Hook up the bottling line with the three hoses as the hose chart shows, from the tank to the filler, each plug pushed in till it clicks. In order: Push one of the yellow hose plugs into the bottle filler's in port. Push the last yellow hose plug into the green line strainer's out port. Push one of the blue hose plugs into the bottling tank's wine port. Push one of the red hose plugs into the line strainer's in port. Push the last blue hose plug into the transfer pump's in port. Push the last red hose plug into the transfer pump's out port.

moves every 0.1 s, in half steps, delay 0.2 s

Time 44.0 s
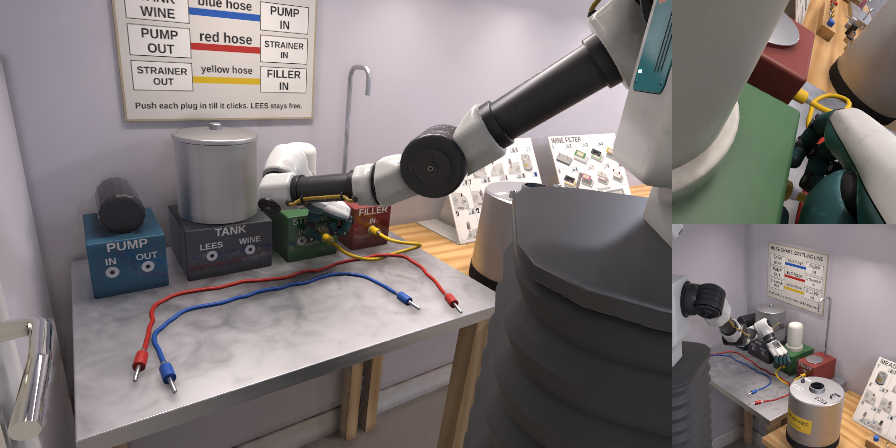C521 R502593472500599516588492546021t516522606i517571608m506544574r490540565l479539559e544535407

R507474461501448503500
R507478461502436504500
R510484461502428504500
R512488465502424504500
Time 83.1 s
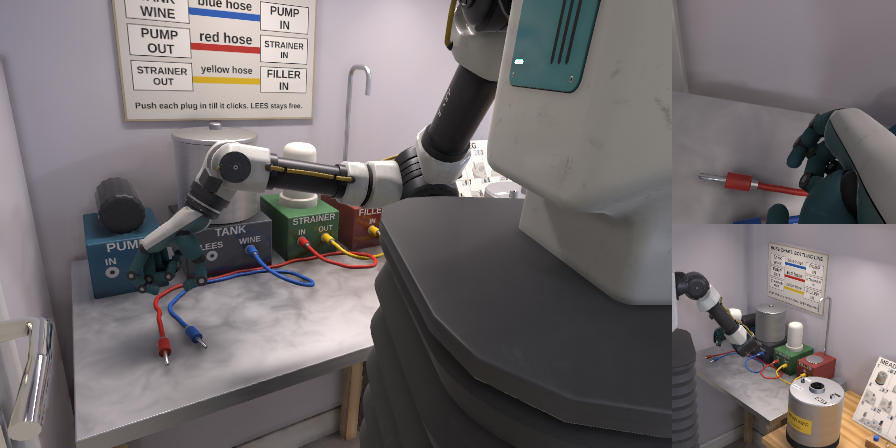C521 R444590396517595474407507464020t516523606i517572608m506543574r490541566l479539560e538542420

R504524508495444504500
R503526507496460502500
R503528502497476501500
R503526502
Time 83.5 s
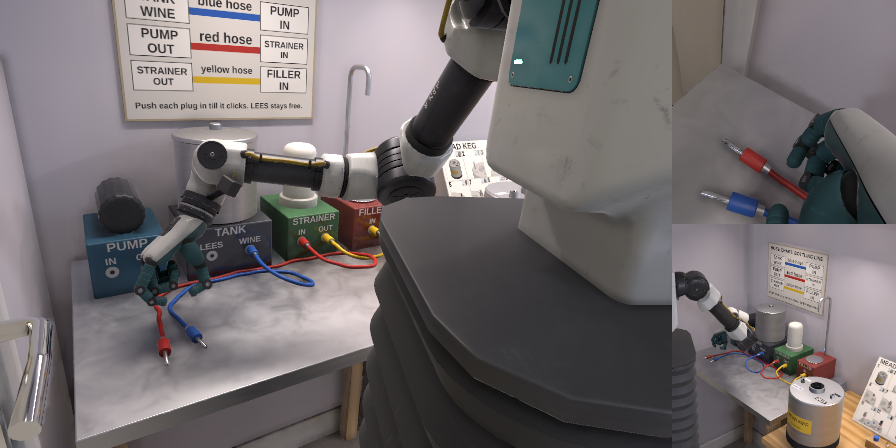C521 R445595397523595478423504436020t516523606i517572608m506543574r490541566l479539560e530542419

R503516502
R502506501
hold
hold
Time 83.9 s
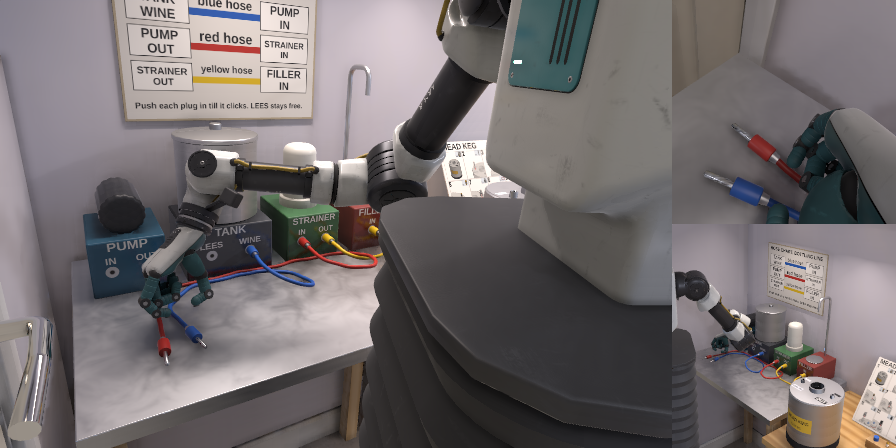C521 R445599398524595478426503433020t516523606i517572608m506543574r490541566l479539560e528543418

hold
R510496500495500507500t501505500i501495500
R519500501489500512500
R524514500484500516500
R524528492482500519500t500499500i500499500
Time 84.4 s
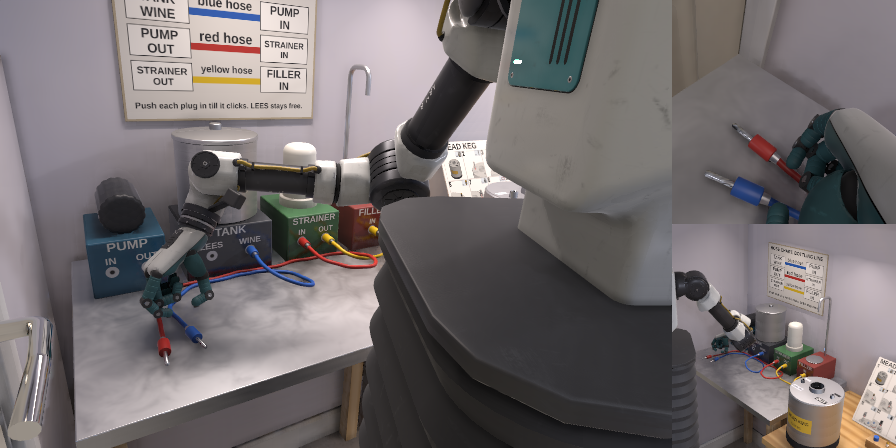C521 R447599398519595474426497433014t517527606i518567608m506543574r490541566l479539560e531541420

R517536485487500513500t500502499i501495498m501500499r500500499l500500499
R510536482t500501500i500499500m501500500r500499500l500501500
R503526485t500503499i500495498m500500499r500500499l500500499
R502516489t500500501i499502501m500500501r500500501l500500501
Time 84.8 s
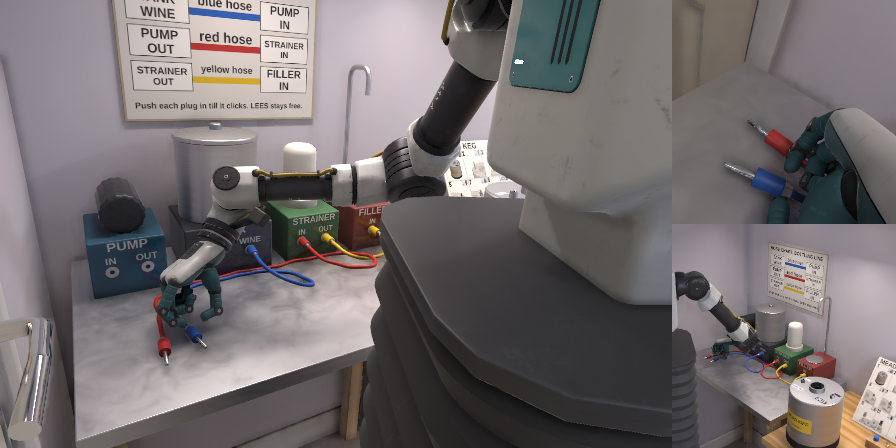C521 R449606396512594467427486433011t517528606i518564607m506543574r490540565l479539559e535542420

R501506496
hold
Rt500499500
R501498498
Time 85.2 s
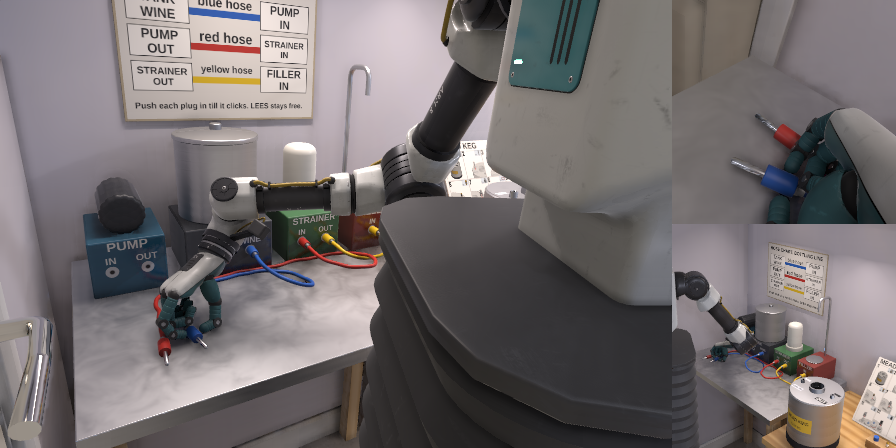C521 R450608395513594467427486433011t517529606i517566608m506543575r490540566l478539560e535543418

hold
Rt500504500i501495500
hold
R501498496i501495500
Rt500502500i500495500
Rt500501499i500496498m500500499r500500499l500500499
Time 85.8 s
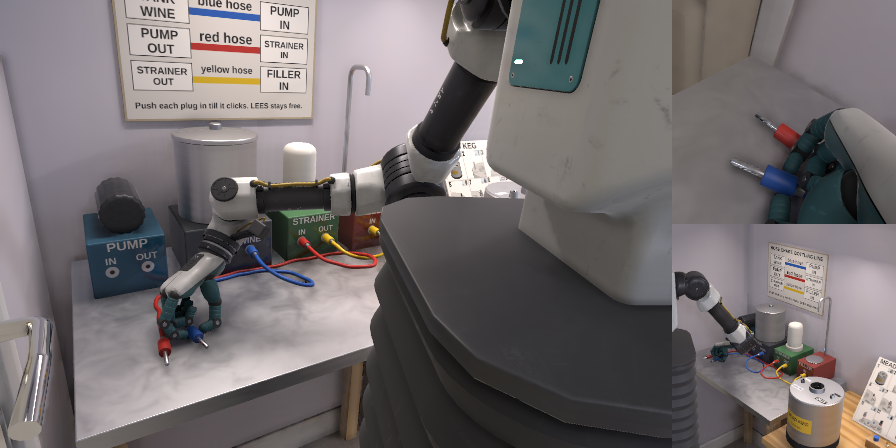C521 R450608395513594467427487433006t518531606i518562608m506543575r490540566l478539560e535543418

Rt501509496i502490494m500500497r500500497l501500497
Rt502517491i504484489
R499498497t502514493i503488493m500500497r500500497l501501497
Rt501511496i502490496m500500497r500500497l501500497
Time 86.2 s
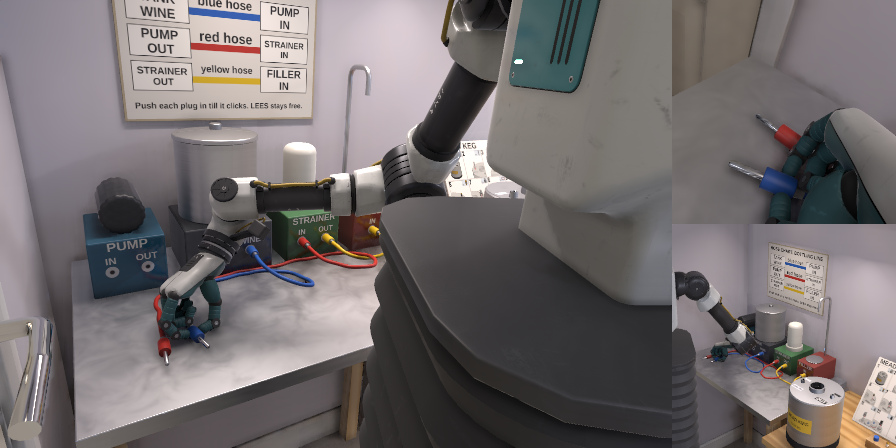C521 R450608395513594467427487433004t517532606i518559607m507543573r490540564l479539558e535544418

Rt501508497i501491497m500500497r500500497l501500498
Rm500500497r500500497l500500498
R501498498i501491496m500500497r500500497l500500498
hold
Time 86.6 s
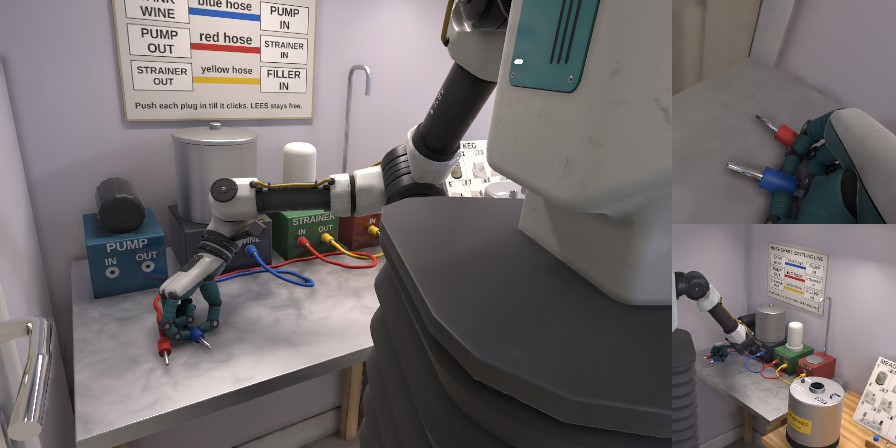C521 R449608394512594467427486433004t518533606i518560608m507543569r490540561l479539555e535544418

Rm500500497r500501497l500501498
R501492498
R500480500
R494464498502506501500m500501498r499501499l500501499
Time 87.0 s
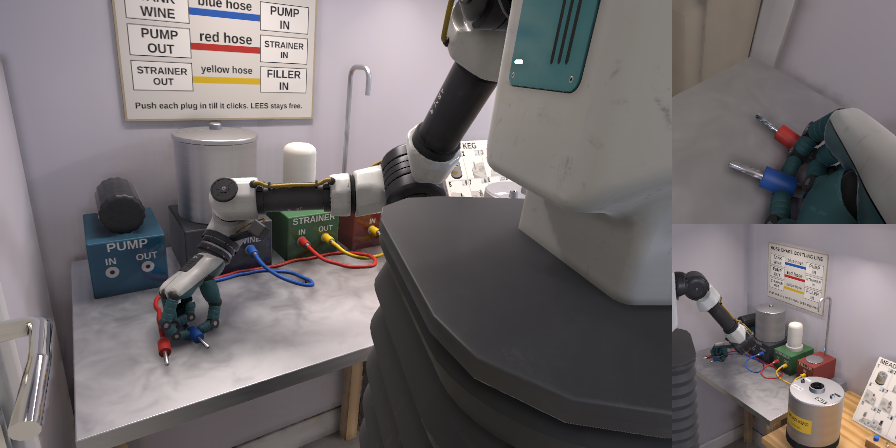C521 R450608395513594467427486433004t518533606i519560608m507543565r491541558l479540552e535543418

R485452497503514499500
R477452499502524497500
R470458501503538495500m500501499r500502499
R470468501505550493500
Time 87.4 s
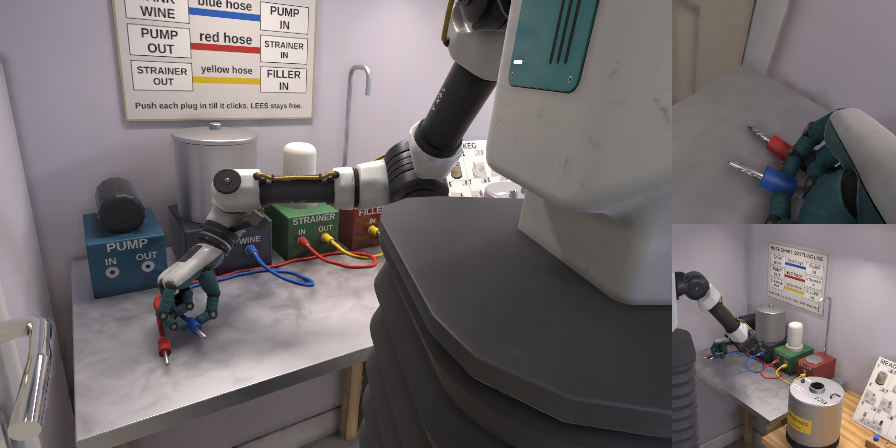C521 R447600395510594468421488440004t518533606i519560608m507544563r490542556l478541551e537541422

R470472501506560492500t501510495i502490495
R468474500506568492500t501512494i502488494
R463476501505574489500t502514492i502486492
R462480503503578488500t502516491i502485491
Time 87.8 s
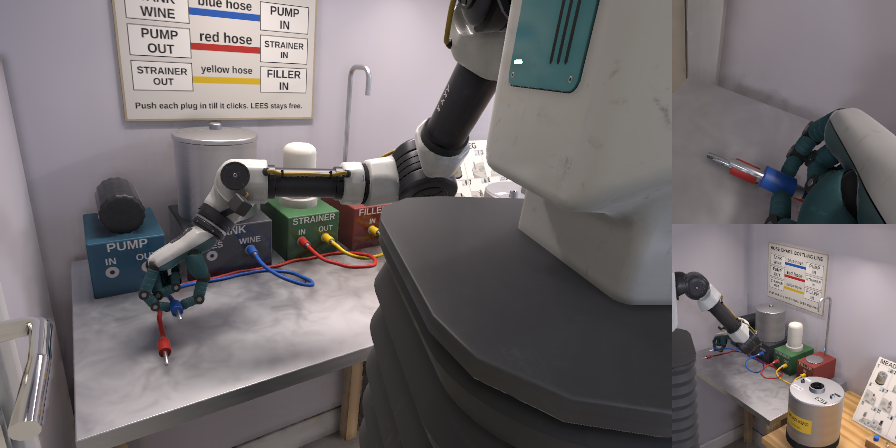C521 R441596396505595468406494468005t518533606i519560608m507545563r490543556l478541551e541543420

R459484503503580488500t503517490i503483489
R457488502502580487500t503519489i503481488
R457488502500580486500
R460490502498580484500
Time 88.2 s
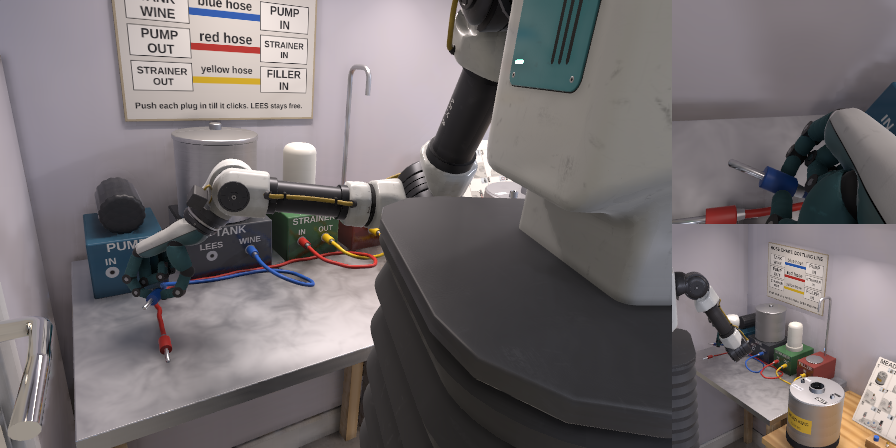C521 R433592397496595469402502519004t517533606i518560608m507545563r490543556l478541551e539552405

R464490500496580485500
R467494499495580487500
R468494497493580488500
R472498495491578489500
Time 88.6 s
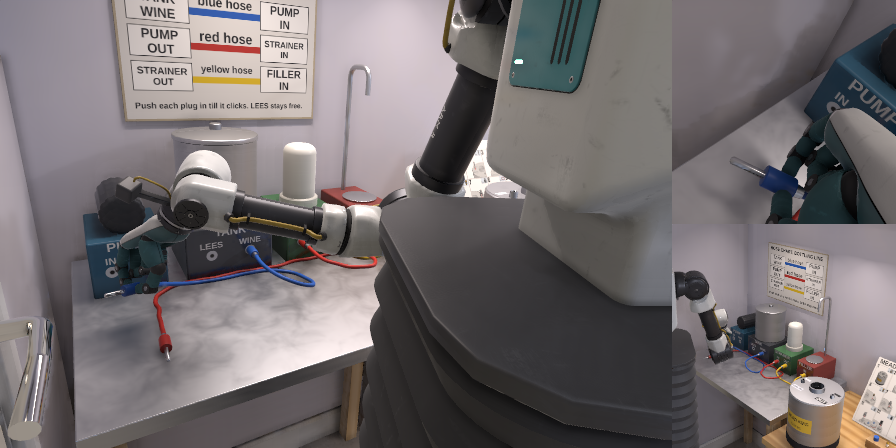C521 R425590398488595470426512567004t517534606i518560608m507545563r490543556l478541551e528556388

R475498498490580490500
R481500499488580492500t503517491i504483489
R486500500487578494500t503518490i504482488
R488502499486580495500t503518489i504481487
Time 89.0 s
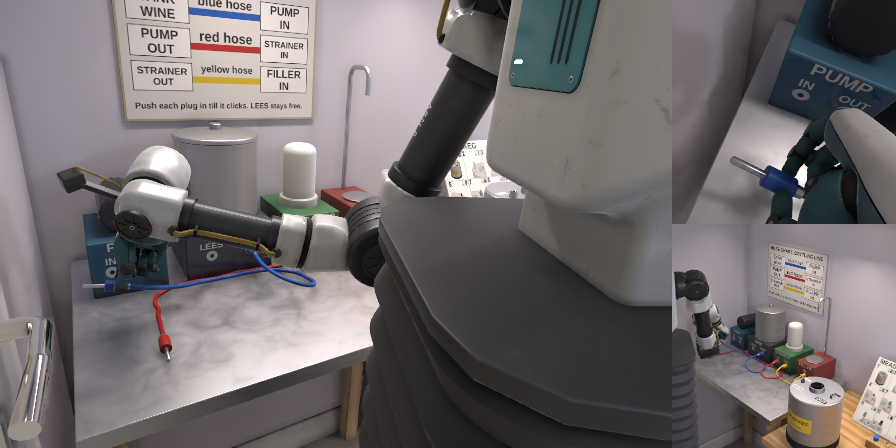C521 R419591398477594473478522595004t517534606i518560608m507545563r490543556l478541551e515554378

R490502500487580498500t503515492i504484490l500501499
R493502500487580501500t502511495i502488493m500500499
R496504502486580503500t502509496i502490494
R499506502486578503500t502508497i502491495
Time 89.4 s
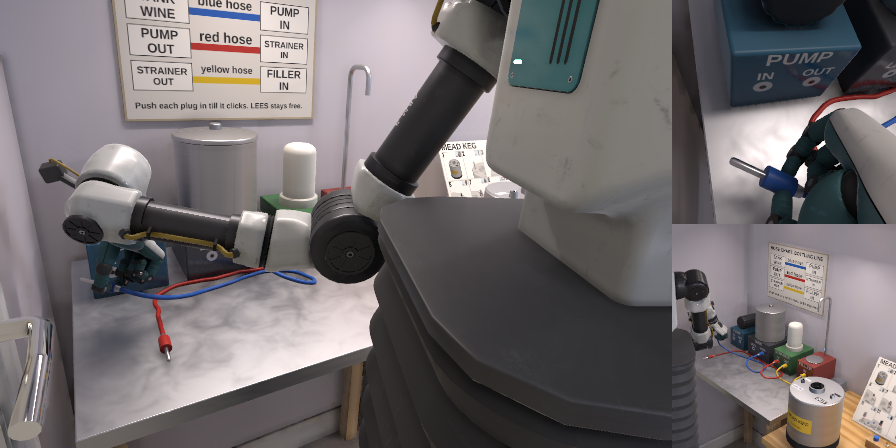C521 R416592399465592480530531590004t517533606i518560608m507545562r490543556l478542550e505549374

R502506504487578505500t502509496i502489494m500500501
R503508507488572507500
R504512512491560506500t503511494i502487492
R502514516495542504500t504513493i503486491l500500501
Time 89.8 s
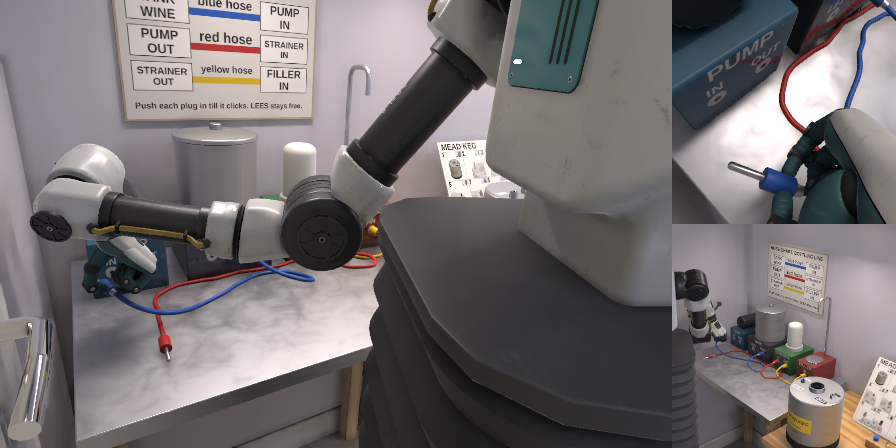C521 R415594400455589493569540560005t516533606i518560608m507545562r490543556l478542550e498545373

R499516516t504515492i504484490
R498514513499508502500t504517491i504483489
R500506507500502500500t503519489i504481487
hold
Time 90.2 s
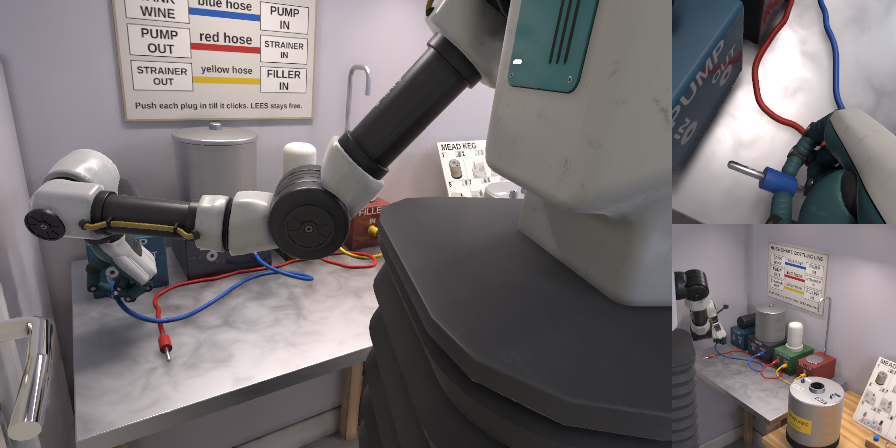C521 R415597403452588499578543546004t517533606i518560608m507545563r490543556l478542551e496543375

hold
hold
hold
hold
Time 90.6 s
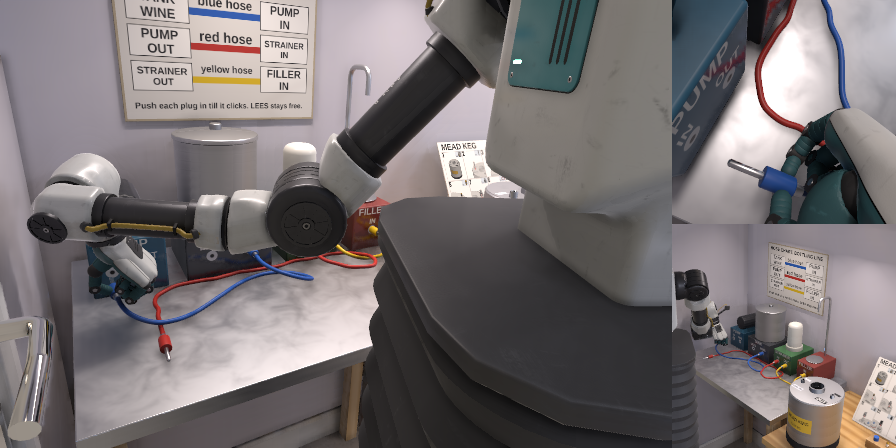C521 R415598404452588500578543545004t518533606i519559608m507545563r490543556l478542551e495543375

hold
hold
hold
hold
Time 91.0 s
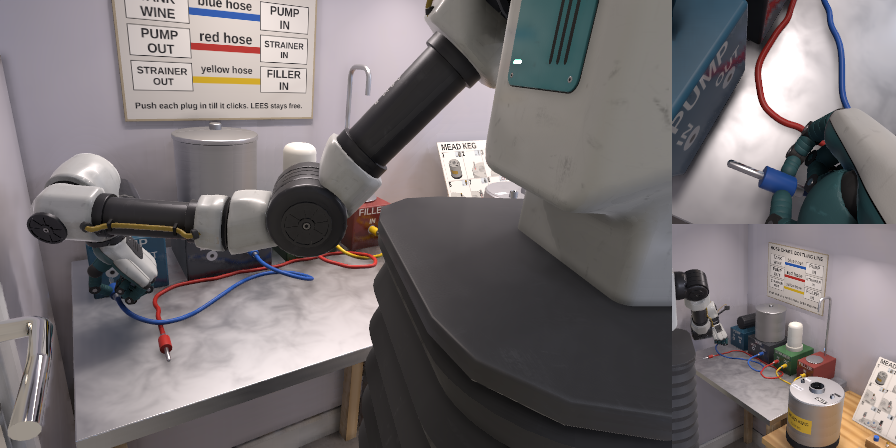C521 R415598404452588500578543545004t517533606i519559608m507545563r490543556l478542551e495543375

hold
hold
hold
R498498506494504498500
R494498513489508495500
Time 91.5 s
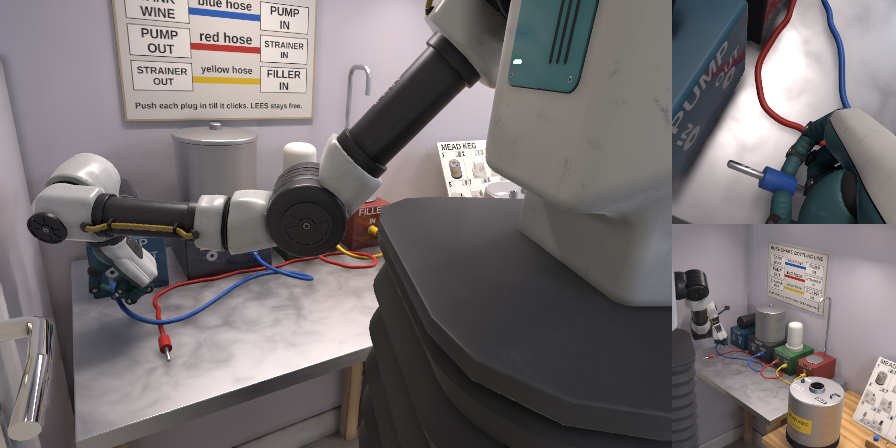C521 R415598404452588500578543545004t517533606i519559608m507545563r490543556l478542551e495543375

R490496522486512493500
R488498525486510493500
R488498521491508496500
R493496514
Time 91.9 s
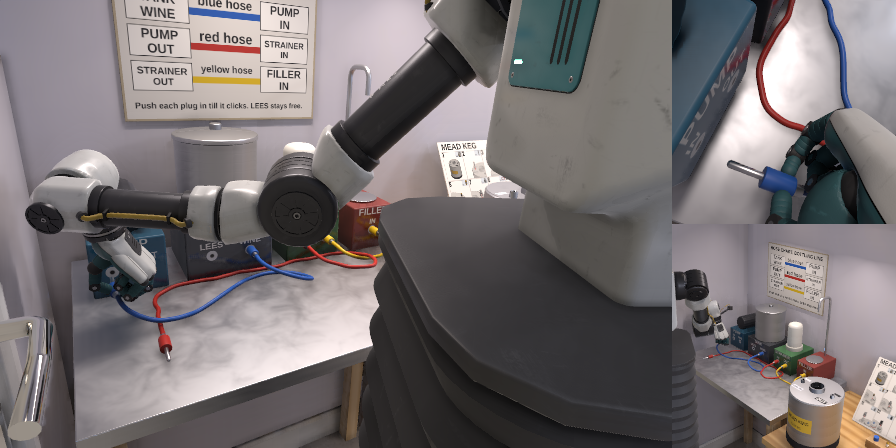C521 R413598407455589496582543538004t517533606i519559608m507545563r490543556l478542551e490538379

R498496506
R501494503500500500500
R503496499
hold
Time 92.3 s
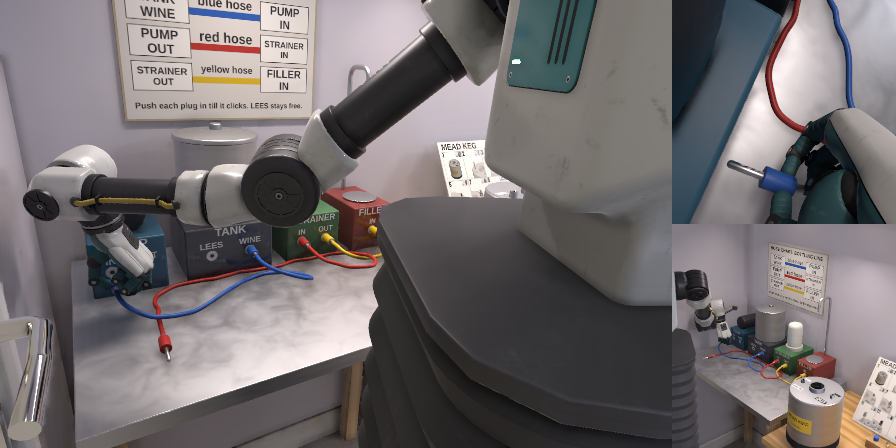C521 R411598410456590494583543535004t517533606i519559608m507545563r490543556l478542551e487535380

hold
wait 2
R504496498
hold
hold
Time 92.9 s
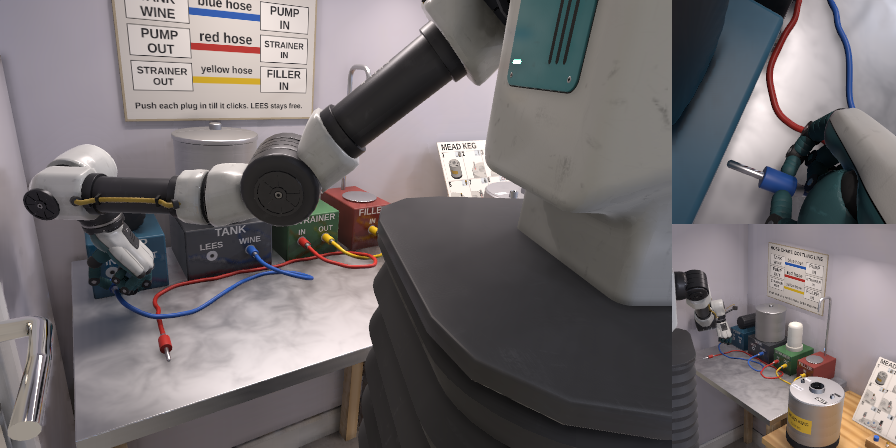C521 R411598410456590494583543535004t517533606i519559608m507545563r490543556l478542551e488535380

hold
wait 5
Rt504519489i503482488
hold
hold
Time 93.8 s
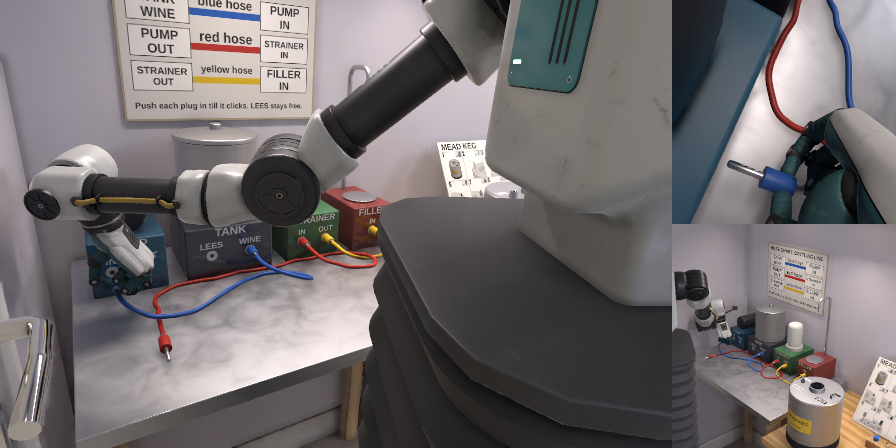C521 R411598410456590494583543535004t518533606i519559608m507545563r490543556l478542551e488535380

hold
hold
hold
hold
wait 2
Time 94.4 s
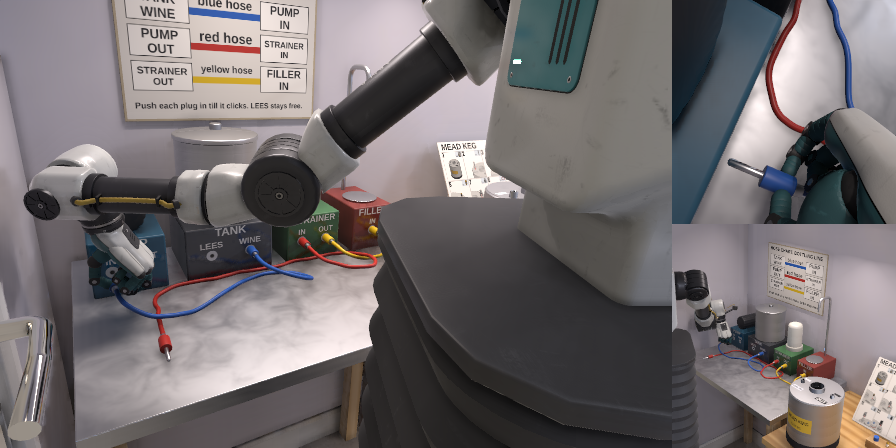C521 R411598410456590494583543535004t518533606i519559608m507545563r490543556l478542551e488535380

hold
hold
hold
hold
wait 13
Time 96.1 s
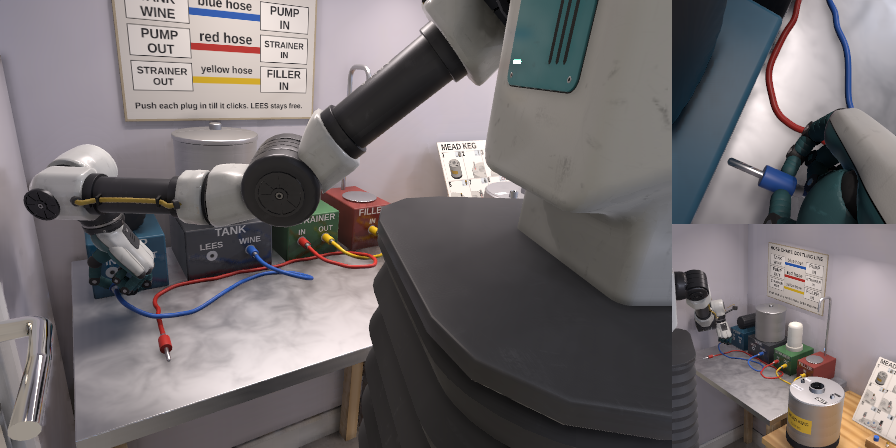C521 R411598410456590494583543535004t519533606i519559608m507545563r490543556l478542551e488535380

hold
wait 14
Rt501519489i503481488
R501492498
R498488499
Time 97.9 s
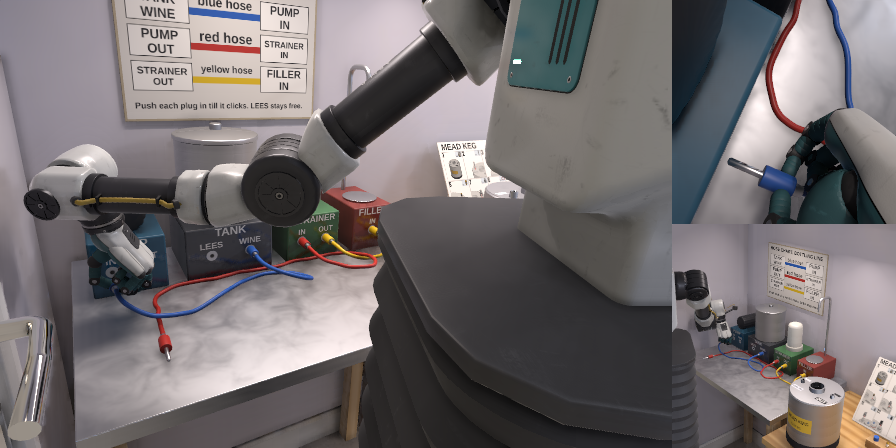C521 R411598410456590494583543535004t518533606i519559608m507545563r490543556l478542551e488535380

R497488501
R497492505
R497496508
R496498509
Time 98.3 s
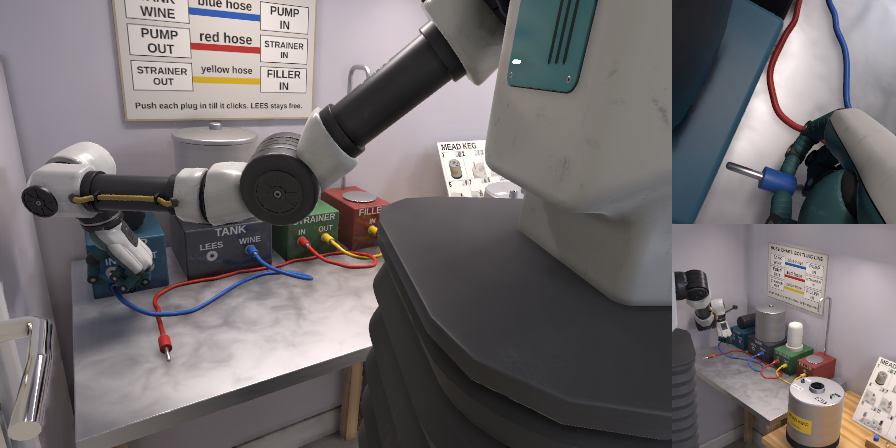C521 R411597410456590494583543535004t517533606i519560608m507545563r490543556l478542551e487535381

R497498508
R498498511
R498500513
R496500517
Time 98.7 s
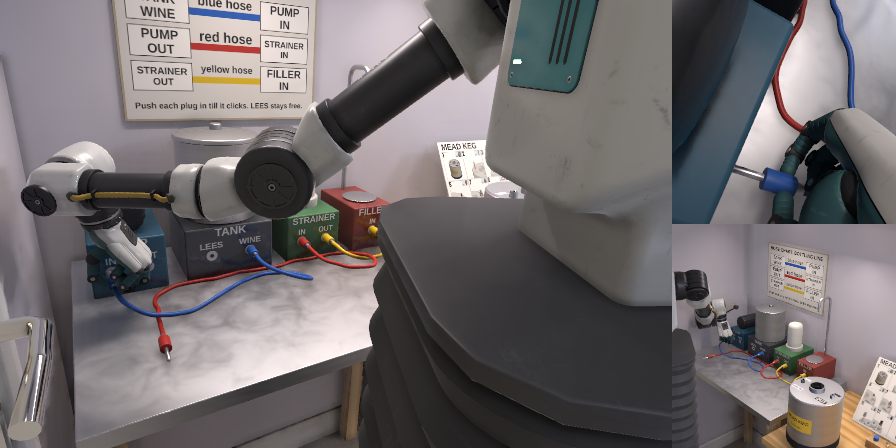C521 R410598411456590493583543535004t515534606i519560608m507545563r490543556l478542551e485533381

R493496517
R490494518
R488492521
R487490523502500501500
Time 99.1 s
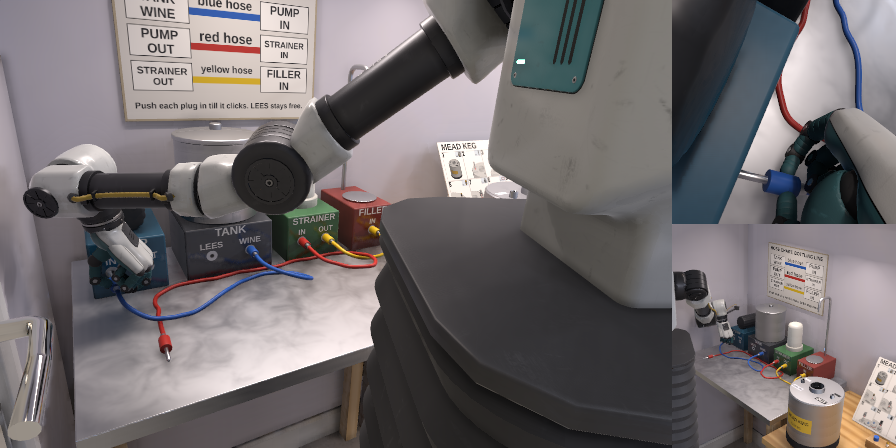C521 R410599412457590493584543534003t512534605i519560609m507545563r490543556l478542551e484531382

R489492519
R489490519t508514492
R488488521
R487488523
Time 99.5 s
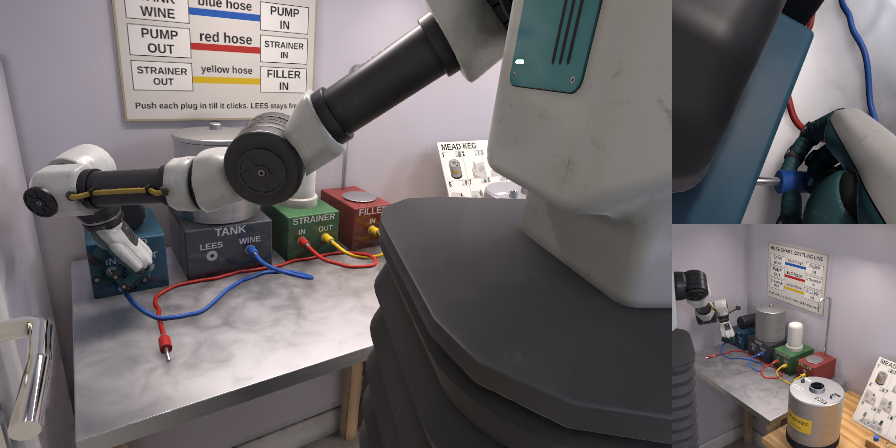C521 R409599415457590493584543535000t510537603i520558608m507545563r490543556l478542551e482528382

R485488526503502502500
R486490527
R486488527
R486486527502500504500
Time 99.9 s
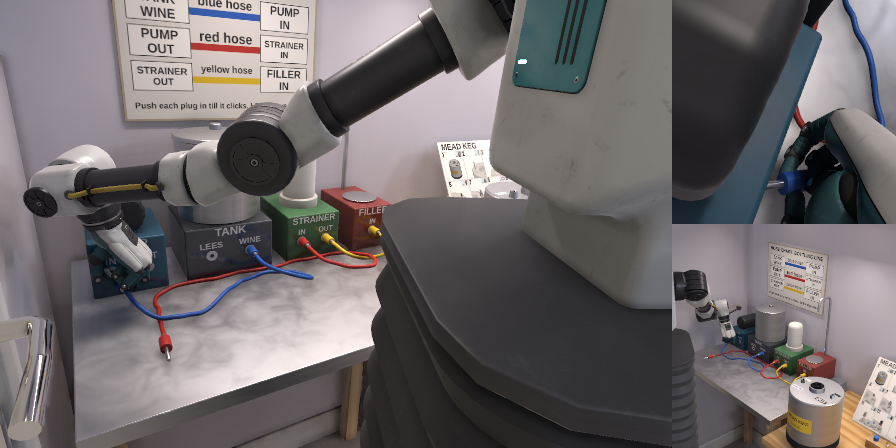C521 R408600416457590494584542534000t507538602i520558608m507545563r490543556l478542551e479525382

R489488527
R494490520
R498488511502502504500
R501488503
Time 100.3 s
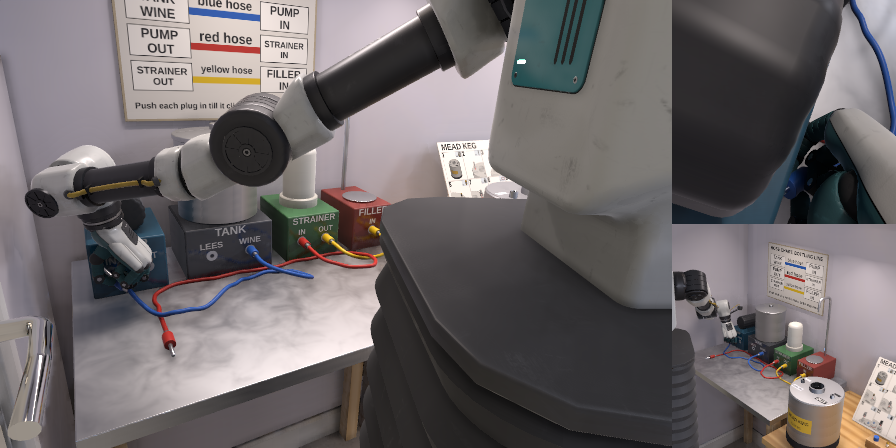C521 R407600419456590495583543535000t503539602i520557608m507545563r490543556l478542551e478523383

R503488499
R504490501502500501500
R504492501
R502494504
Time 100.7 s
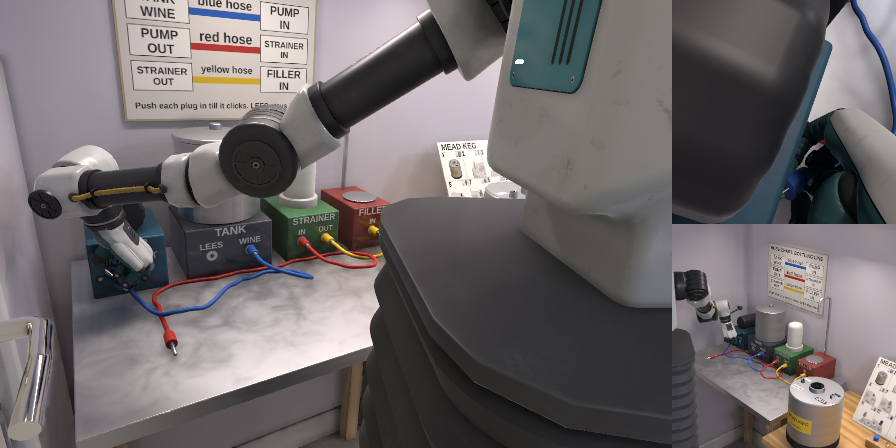C521 R408600418454589496583544536000t504539602i520557609m507545562r490543556l478542551e482529383

R500494510
hold
hold
R499494509
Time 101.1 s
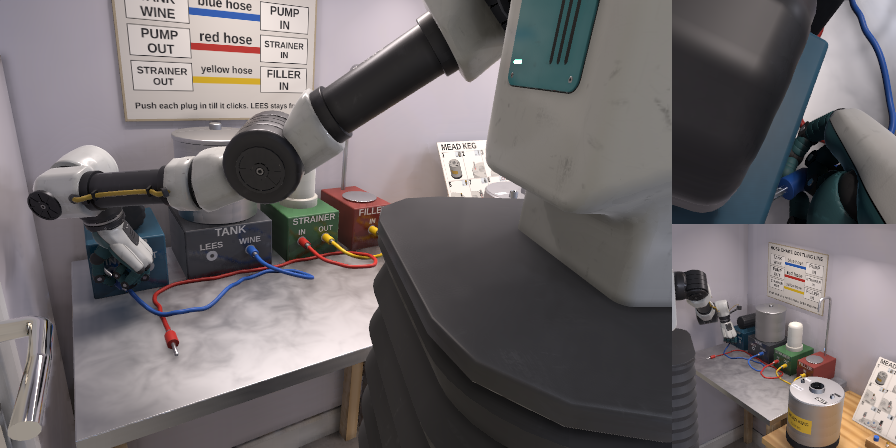C521 R408600418454589496582544536000t504539602i520557609m507545563r490543556l478542551e482529383

hold
hold
hold
R501496498500500500500
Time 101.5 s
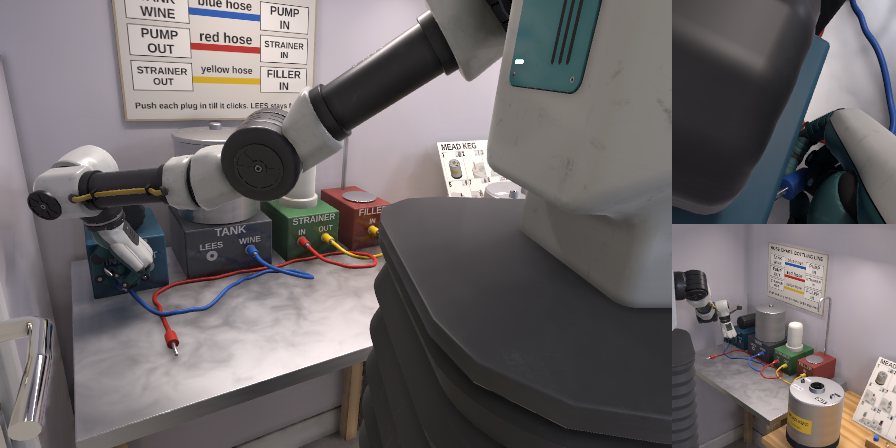C521 R408600418454589496582544536000t504539602i520557609m507545563r490543556l478542551e482528383

hold
hold
hold
R503496499500500500500
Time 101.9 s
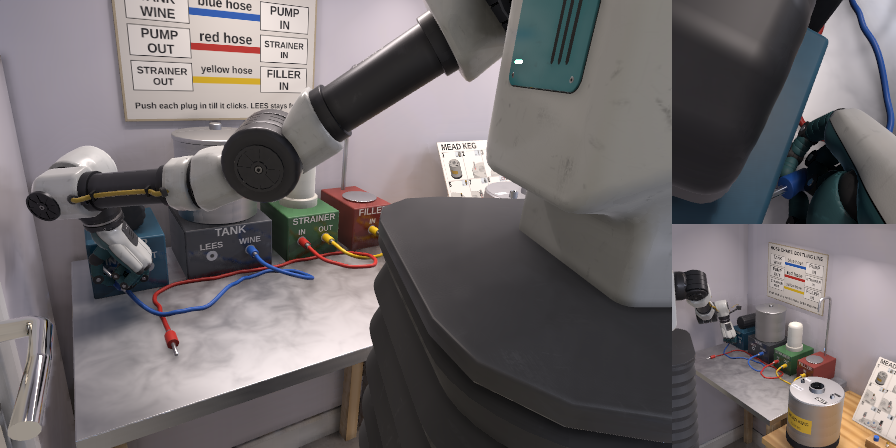C521 R407600417455589496582544536000t505538602i520558609m507545563r490543556l478542551e482528382

hold
hold
hold
hold
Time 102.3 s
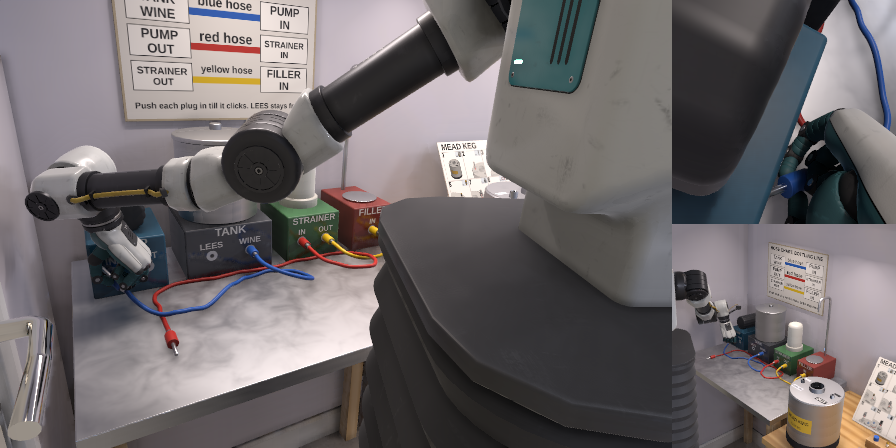C521 R407599417455589496582544537000t506538602i520558609m507545562r490543556l478542551e482529382

Rt508507498i501489493
Rt501501500i500499500
Rt500498500i500502500
Rt500495501i499503499
Rt503489501i499509498m500500502r500499502l500499501
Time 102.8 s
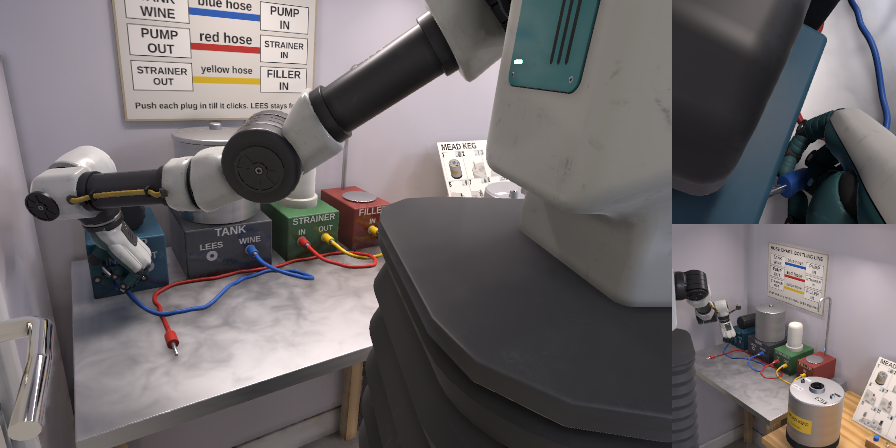C521 R407599417455589496582544537000t505538602i521560610m507545563r490543556l478542551e482529382

Rt506487504i498512498m500500503r500497503l500499502
Rt510488504i497509499m500498508r500498507l501498505
Rt508496502i497502499m500498508r500500505l501499503
R505494496502500501500t506500501m500499507r500500503l501498505
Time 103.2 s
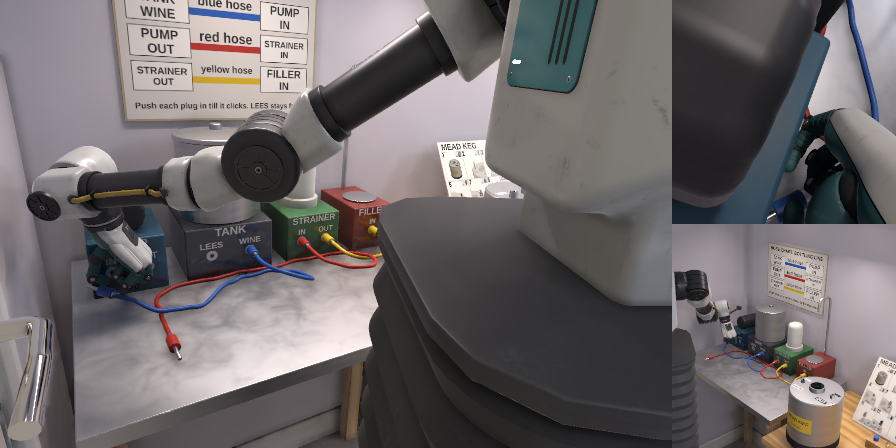C521 R407600418455589496582543536019t511524606i519571608m507544567r490541559l478541554e482529382

R507492497503498502500r500500502
R508490496506494502500i500499500r500500502
R508488488506492502500r500500502l500500502
R510490482506492502500m500500501r500500502
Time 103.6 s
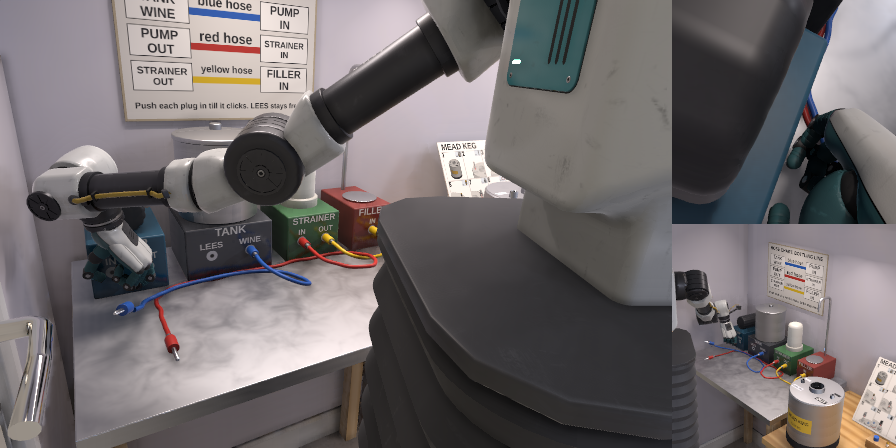C521 R408599417454589497581543538018t516524607i517570607m507543573r490541564l478539558e484531382

R511490481506492502500
R510492485506494502500r500499501
R507494490
hold
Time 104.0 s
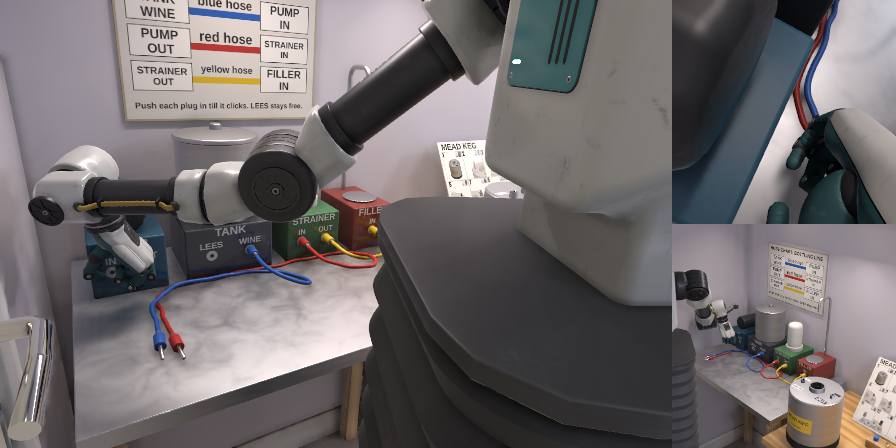C521 R409598415453588498579543544017t516524607i517570607m507543574r490541565l478539560e488536380

hold
R505482493t500495500i499505500
R508466488500496500500t499487506i498515510
R515456479501484498500t499484514i498519518
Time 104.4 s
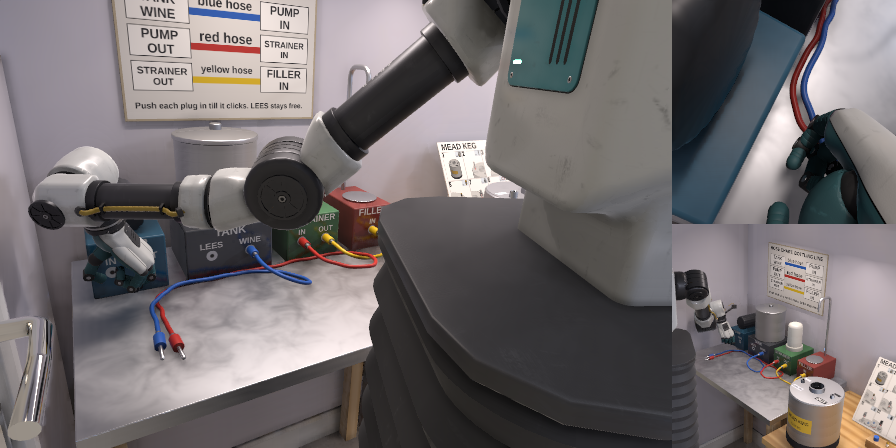C521 R409598414453588499579542545018t516524607i517570607m507543574r490540566l478539560e489537380

R520456470502466497500t500483516
R523460467505448493500t500490510
R520470470506434492500t500495504i501503501
R519476472506426492500t500498501i500502500
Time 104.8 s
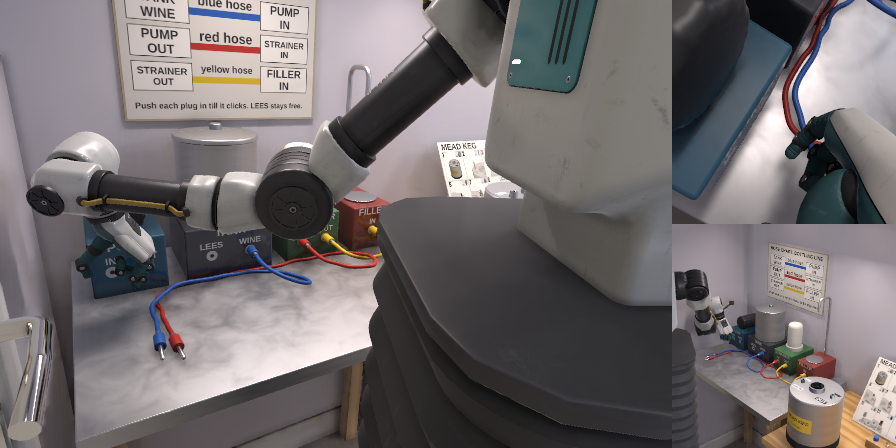C521 R412590409455589493572541557047t516505622i515590625m507543574r490540566l478539560e495542379

R519480472507424493500t499498500
R519484472509424494500t499499500
R521486473508424496500
R520490470508422496500
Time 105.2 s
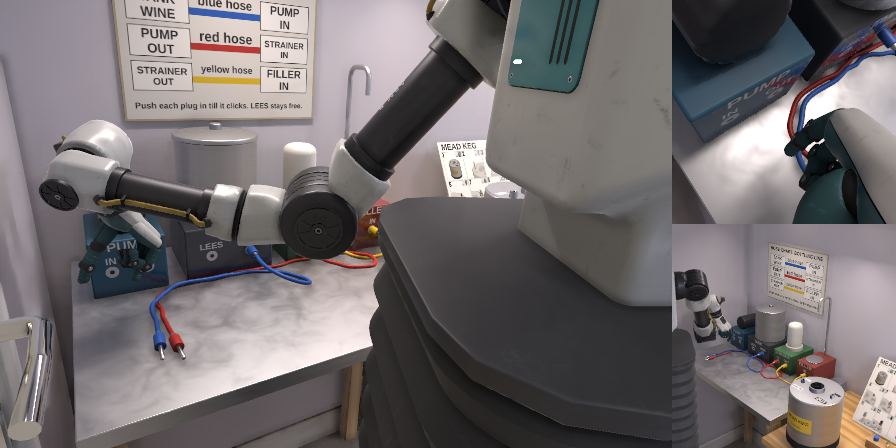C521 R416586403468592477538534586051t515501624i515592625m507543574r490540566l478539560e502547378

R520492467509424497500
R520496467510424500500
R521498469509424501500
R523500470509424501500
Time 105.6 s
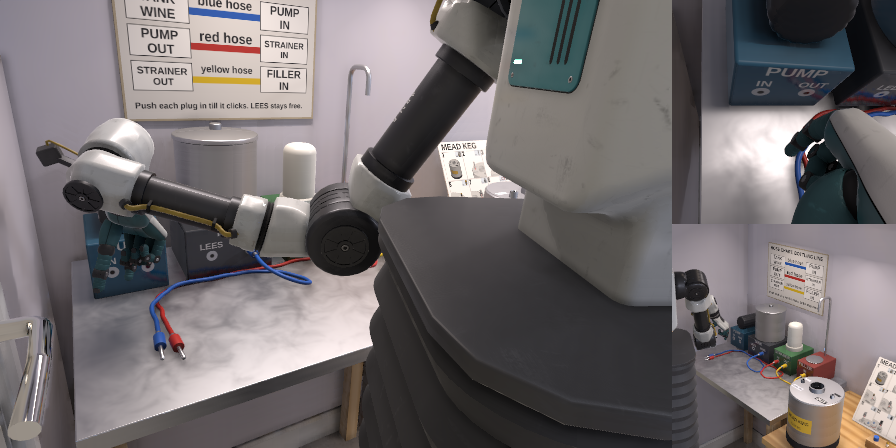C521 R420585397484594470490528595051t515501624i515592625m507543574r490540566l478539560e510552378

R521500469511424502500
R521500469509424504500
R520500470508424506500
R519502472507424507500
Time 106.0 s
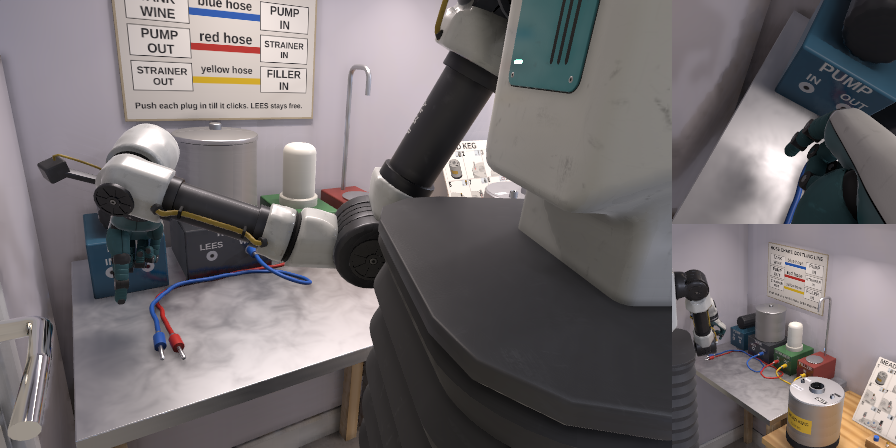C521 R425585392499596472443522579051t515501624i515592625m507543574r490540566l478539560e518555378

R519504472507424507500
R520506470504424508500
R519506472504424508500
R518508474503424509500
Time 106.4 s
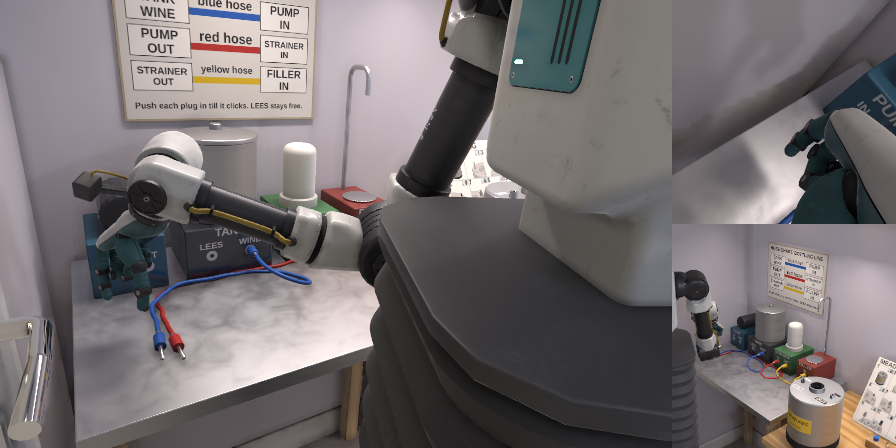C521 R429586386508598479410516541051t515501624i515592625m507543574r490540566l478539560e525557383

R517508475502424508500
R518510474500424510500
R515512474499426509500
R516516477497438508500
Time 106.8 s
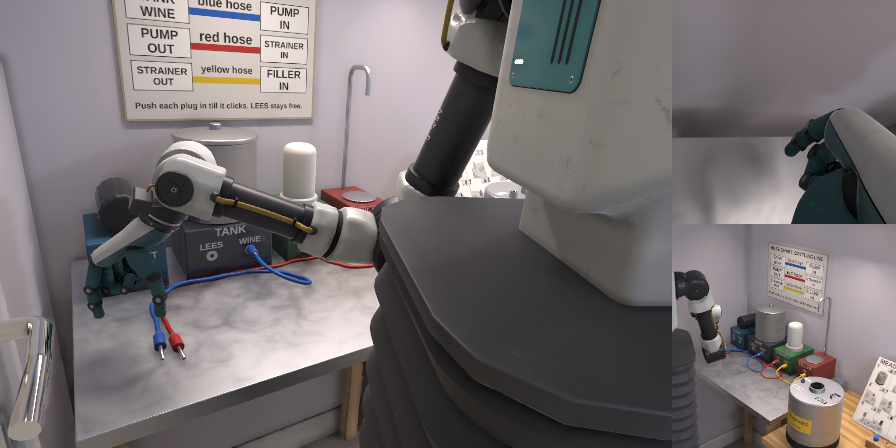C521 R432589382511599487401510490051t515501624i515592625m507543574r490540566l478539560e529556390

R515518479498450506500
R514522483498470503500
R509522487499486502500
R506514492
